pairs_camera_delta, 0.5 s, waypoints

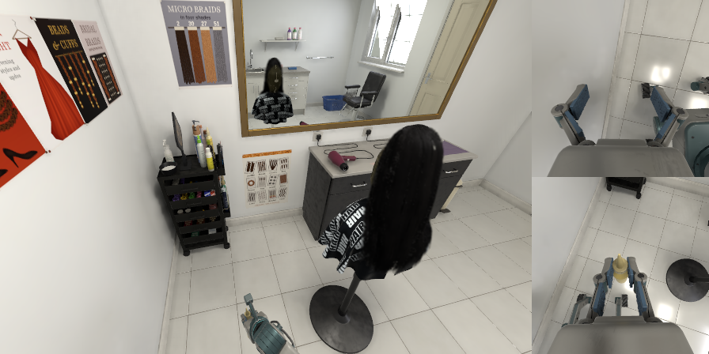R -65 511 786, -35 27 90, 85 -32 43, 22. L -392 867 621, -30 51 81, 92 -7 39, 96. Base. Head -30 35. Camera 1629, 0 -82 -58

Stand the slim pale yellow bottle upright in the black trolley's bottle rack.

R: position x=+0 y=+0 z=+0 grip=-6 | L: position x=+0 y=+0 z=+0 | base forward=+0 left=+0 turn_left=-3.5 | head pan=-0.1 tilt=+0.0
